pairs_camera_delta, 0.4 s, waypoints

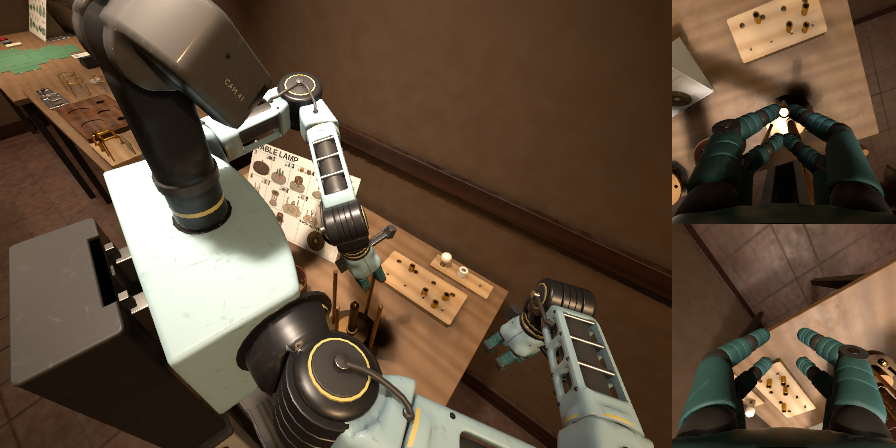R 365 280 666, -2 69 73, -94 22 -24, 28, tips 18 -22 131, 19 22 131, -19 22 131, -19 -22 131. L 71 120 705, 25 55 80, 49 64 -59, 4, tips 19 10 130, 19 -10 130, -19 -6 130, -19 4 130. Base. Camera 857, 2 -69 -72

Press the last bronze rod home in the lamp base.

R: position x=+0 y=+0 z=+0 grip=-1 index index_x=+0 index_y=+0 index_z=+0 middle middle_x=+0 middle_y=+0 middle_z=+0 ring ring_x=+0 ring_y=+1 ring_z=-1 | L: position x=+1 y=+2 z=+3 rotation rx=+0.0 ry=+0.0 rz=+0.0 grip=-4 thumb thumb_x=+0 thumb_y=-11 thumb_z=-5 index index_x=-1 index_y=+19 index_z=-10 middle middle_x=+0 middle_y=+17 middle_z=-9 ring ring_x=+0 ring_y=-18 ring_z=-10 | base forward=+0 left=+0 turn_left=+0.0
